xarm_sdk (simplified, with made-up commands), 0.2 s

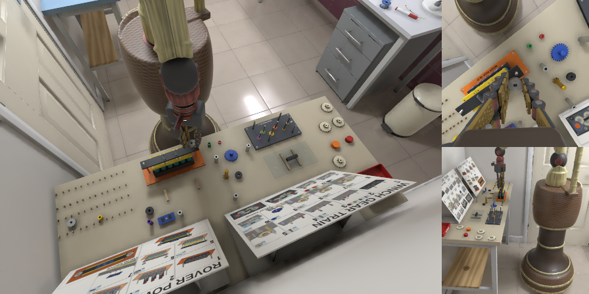R 463 -155 135, 0 -1 -100, 72 69 0, 23. Base. Camera 812 -298 774, -38 29 -88, 57 82 2
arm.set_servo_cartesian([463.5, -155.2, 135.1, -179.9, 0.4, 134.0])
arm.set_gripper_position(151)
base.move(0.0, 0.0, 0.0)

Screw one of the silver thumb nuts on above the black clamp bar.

arm.set_servo_cartesian([448.8, -140.2, 124.0, -179.8, -0.1, 145.5])
arm.set_gripper_position(1)
